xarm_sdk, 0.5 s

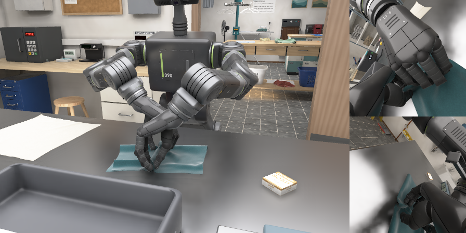R 621 103 19, 20 6 -98, -12 99 3, 24, tips 16 27 124, 21 66 125, 4 66 125, -13 66 122, -28 68 110. L 714 122 17, 21 1 -98, -11 99 -2, 0, tips 16 -43 123, 21 -58 125, 4 -54 124, -12 -51 122, -27 -53 109. Camera 1257 343 340, -90 -28 -33, -29 96 -1
right.set_servo_cartesian([620.6, 103.5, 19.1, 178.1, 12.0, -173.7])
right.set_gripper_position(208)
right.move_thumb(15.5, 27.3, 124.1)
right.move_index(21.1, 65.5, 125.1)
right.move_middle(4.2, 66.2, 125.4)
right.move_ring(-12.7, 66.4, 121.6)
right.move_little(-27.8, 68.1, 109.5)
left.set_servo_cartesian([714.3, 122.2, 17.2, -179.1, 12.0, -173.3])
left.set_gripper_position(0)
left.move_thumb(16.0, -43.3, 122.9)
left.move_index(21.0, -57.6, 125.4)
left.move_middle(4.1, -53.5, 124.4)
left.move_ring(-12.2, -50.8, 121.8)
left.move_little(-27.4, -52.9, 108.9)

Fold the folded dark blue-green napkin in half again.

right.set_servo_cartesian([621.2, 103.2, 12.1, 178.1, 12.0, -173.7])
right.set_gripper_position(200)
right.move_thumb(14.3, 28.4, 124.1)
right.move_index(21.0, 65.3, 125.2)
right.move_middle(4.2, 66.3, 125.4)
right.move_ring(-12.6, 65.8, 121.5)
right.move_little(-27.4, 67.8, 108.9)
left.set_servo_cartesian([713.9, 122.0, 17.4, -179.1, 12.1, -173.3])
left.move_thumb(16.1, -46.9, 121.5)
left.move_index(20.4, -53.8, 123.4)
left.move_middle(4.3, -53.5, 124.2)
left.move_ring(-12.2, -50.7, 121.8)
left.move_little(-27.3, -52.8, 108.9)
